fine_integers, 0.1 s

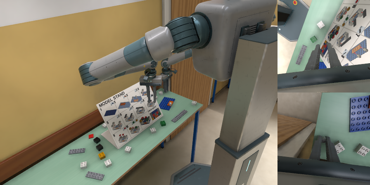R 659 -131 21, 0 0 -100, -32 95 0, 14. L 366 200 207, 0 0 -100, 66 75 0, 23. Base. Camera -449 701 853, 76 -39 -52, -49 -87 -8
65949,-13120,2061,5064,-30980,17,1437,36559,19993,20709,-11070,-29388,17,2341,0,0,0

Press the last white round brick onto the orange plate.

64915,-12458,4043,5066,-30981,16,9,36562,19994,20709,-11075,-29399,12,2341,9,-9,-2
